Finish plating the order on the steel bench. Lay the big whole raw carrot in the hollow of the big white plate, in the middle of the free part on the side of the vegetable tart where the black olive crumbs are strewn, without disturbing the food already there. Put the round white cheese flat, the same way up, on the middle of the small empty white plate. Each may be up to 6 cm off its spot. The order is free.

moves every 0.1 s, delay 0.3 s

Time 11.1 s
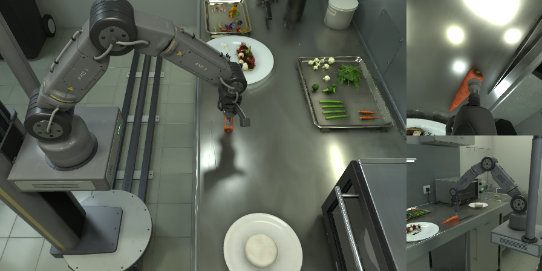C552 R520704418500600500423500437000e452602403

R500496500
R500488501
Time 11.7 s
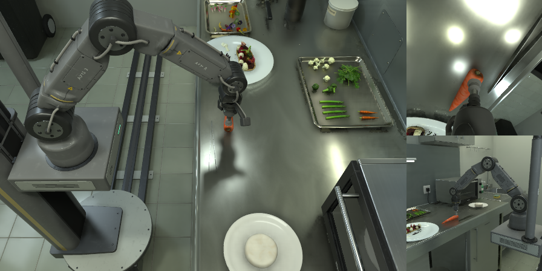C552 R520702418500600500423500437000e451601403

R499479543500499500500
R500491548500498500500e504506514
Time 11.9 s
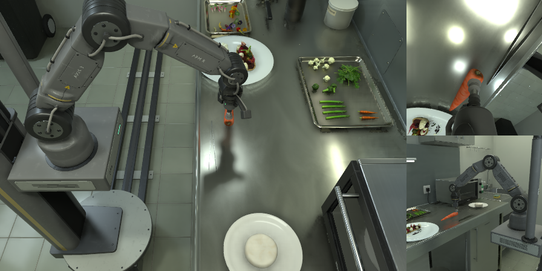C552 R520694419500600500422500437000e447599404

R500498550500498501500
R499499551500498500500
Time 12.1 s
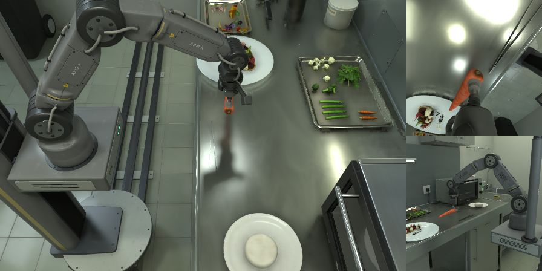C552 R520687427500600500423500436000e445597406

R498500552
R499500551500498500500
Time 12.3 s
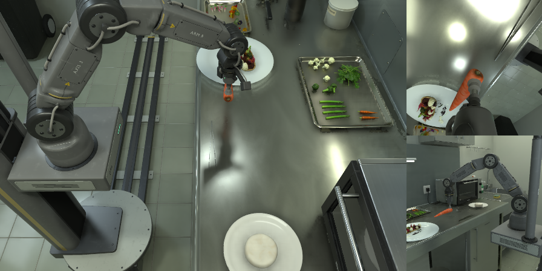C552 R520685437500600500424500435000e445598409

R500500551
R499501551501498500500
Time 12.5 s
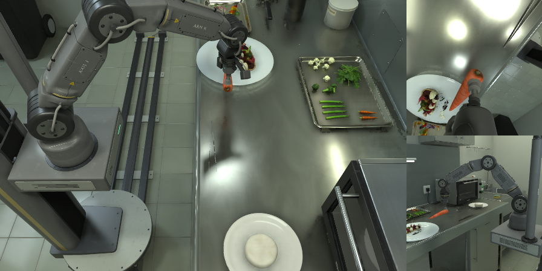C552 R520684449500600500425500434000e447601414

R499507550
R499514547500499500500
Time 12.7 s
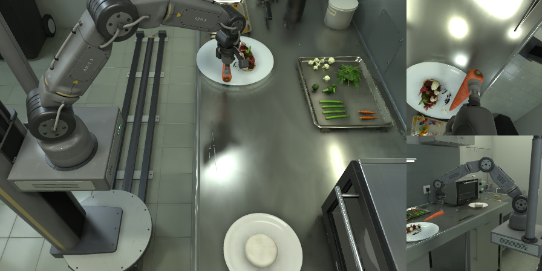C552 R519684460500600499426499433000e449604419

R499525537
R499533524
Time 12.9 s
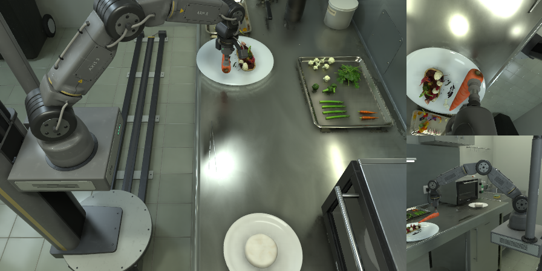C552 R519684469500600499426499432000e451609425

R500530511
R500522504
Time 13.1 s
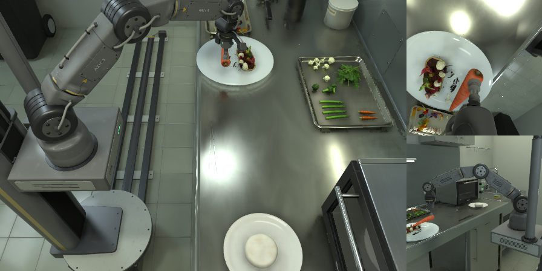C552 R519688483499600499427499431000e453615431

R500515501
R500510500
